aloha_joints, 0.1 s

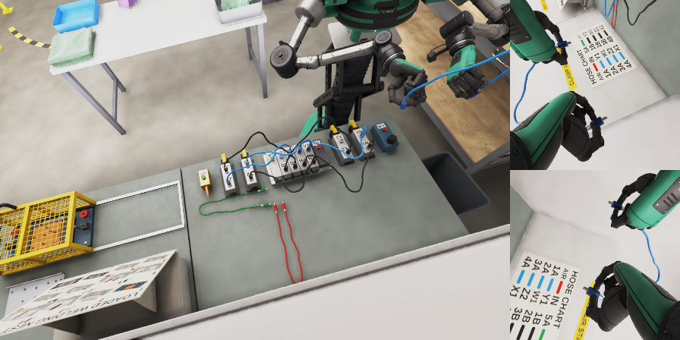R joints 53 41 -58 128 -6 -70 -7, 536 -93 404, 86 -44 -26, 49 85 18, 3, tips 18 34 106, 20 58 108, 6 45 62, -10 43 55, -22 42 50. L joints 57 43 -57 130 7 -80 -14, 523 126 399, 78 54 -32, -57 82 1, 3, tips 19 -34 106, 19 -57 108, 7 -45 63, -10 -43 56, -22 -42 51. Torso joints 373. Base. Camera 990 -513 992, -46 -4 -89, 8 99 -9
[1.002, 0.753, -0.988, 2.261, 0.116, -1.399, -0.250, 0.03, 0.019, -0.034, 0.106, 0.019, -0.057, 0.108, 0.007, -0.045, 0.063, -0.010, -0.043, 0.056, -0.022, -0.042, 0.051, 0.933, 0.713, -1.010, 2.230, -0.097, -1.219, -0.117, 0.03, 0.018, 0.034, 0.106, 0.020, 0.058, 0.108, 0.006, 0.045, 0.062, -0.010, 0.043, 0.055, -0.022, 0.042, 0.050, 0.373, 0.000, 0.000, 0.000]

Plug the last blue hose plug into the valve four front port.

[0.967, 0.831, -0.997, 2.299, 0.068, -1.220, -0.265, 0.01, 0.020, -0.041, 0.103, 0.019, -0.050, 0.104, 0.007, -0.045, 0.063, -0.010, -0.043, 0.056, -0.022, -0.042, 0.051, 0.885, 0.846, -1.013, 2.275, -0.198, -1.038, -0.092, 0.00, 0.019, 0.041, 0.103, 0.020, 0.051, 0.104, 0.006, 0.045, 0.063, -0.010, 0.042, 0.056, -0.022, 0.042, 0.050, 0.373, 0.000, 0.000, 0.000]
